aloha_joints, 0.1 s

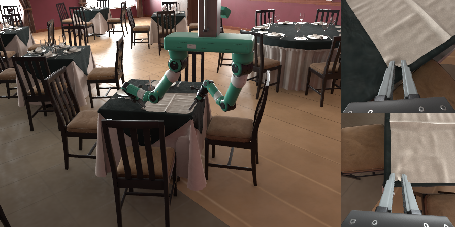R joints -48 16 101 -159 91 -36, 230 184 785, 1 54 -84, 100 -1 0, 15. L joints 82 29 78 -142 113 -92, 185 551 786, 54 -23 -81, -39 -92 0, 15. Torso joints 199. Base. Camera -1861 -416 1757, 85 31 -42, 33 -94 -4
[1.438, 0.503, 1.369, -2.485, 1.968, -1.604, 0.18, -0.834, 0.277, 1.764, -2.771, 1.587, -0.631, 0.19, 0.199, 0.000, 0.000, 0.000]

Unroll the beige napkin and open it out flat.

[1.432, 0.356, 1.622, -2.488, 1.940, -1.371, 0.12, -0.805, 0.319, 1.698, -2.755, 1.579, -0.671, 0.13, 0.199, 0.000, 0.000, 0.000]
